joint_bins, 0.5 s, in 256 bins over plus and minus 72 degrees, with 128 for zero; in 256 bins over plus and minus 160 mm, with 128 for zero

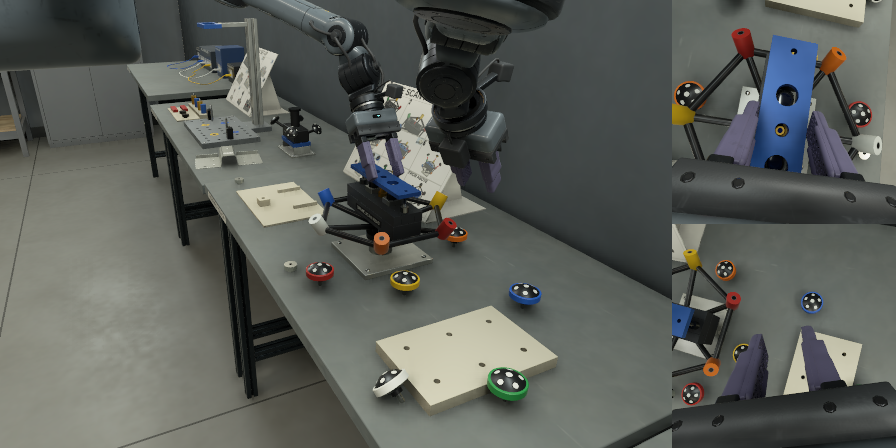R joints 79 56 -95 116 -46 -28 -70, 530 -185 266, 51 26 -82, 45 -89 0, 36. L joints 78 38 -104 88 -41 13 -126, 518 83 190, 2 -57 -82, -100 -4 1, 50. Torso joints 559. Base. Camera 53 -768 531, 35 83 -43, 92 -39 0

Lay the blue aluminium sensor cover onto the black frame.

128 128 128 128 128 128 128 98 127 128 128 127 129 128 127 108 128 128 128 128
